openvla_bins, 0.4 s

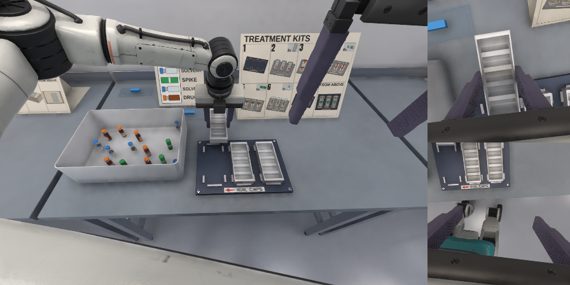R 188 -33 235, 0 61 79, 98 14 -11, 128. L 16 -67 581, 0 42 91, 100 0 0, 57. Base. Head 10 52. Camera 487, 0 -61 -79

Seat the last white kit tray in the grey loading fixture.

128 128 128 128 128 128 255 119 194 84 127 125 126 96 128 128 128 128 128
